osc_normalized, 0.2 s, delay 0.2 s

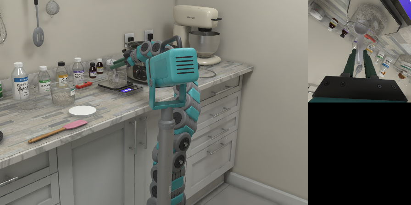R 583 -225 1027, 89 15 -42, -34 84 -42, 22. Camera -828 1163 1528, 60 -73 -33, -77 -64 2

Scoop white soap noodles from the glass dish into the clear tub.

[0.000, 0.000, 0.000, 0.000, 0.000, 0.000, 1.00]
